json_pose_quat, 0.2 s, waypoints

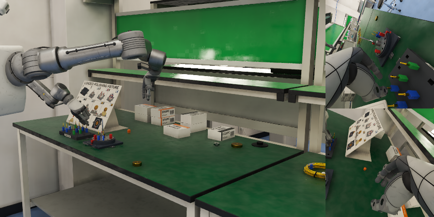R 661 -396 242, -5 8 -100, 75 66 2, 40, tips 14 23 134, 26 79 135, 7 79 135, -11 43 71. L 604 -30 75, 43 -25 -87, 36 93 -9, 10, tips 15 -32 134, 17 -70 135, 7 -47 80, -11 -43 71. Base. Camera -944 -1372 515, 86 47 -18, 48 -88 0
{"right": {"position": [0.661, -0.396, 0.242], "rotation": [0.038, -0.409, -0.911, -0.028], "gripper": 0.040, "thumb": [0.014, 0.023, 0.134], "index": [0.026, 0.079, 0.135], "middle": [0.007, 0.079, 0.135], "ring": [-0.011, 0.043, 0.071]}, "left": {"position": [0.604, -0.030, 0.075], "rotation": [0.243, 0.166, 0.952, -0.089], "gripper": 0.010, "thumb": [0.015, -0.032, 0.134], "index": [0.017, -0.070, 0.135], "middle": [0.007, -0.047, 0.080], "ring": [-0.011, -0.043, 0.071]}, "base": [0.000, 0.000, 0.000]}

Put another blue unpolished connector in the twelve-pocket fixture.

{"right": {"rotation": [0.037, -0.409, -0.911, -0.027], "thumb": [0.014, 0.022, 0.133], "middle": [0.007, 0.078, 0.135], "ring": [-0.011, 0.043, 0.070]}, "left": {"position": [0.612, -0.027, 0.065], "rotation": [0.250, 0.147, 0.953, -0.083], "thumb": [0.016, -0.032, 0.134], "middle": [0.006, -0.047, 0.079], "ring": [-0.011, -0.044, 0.071]}}
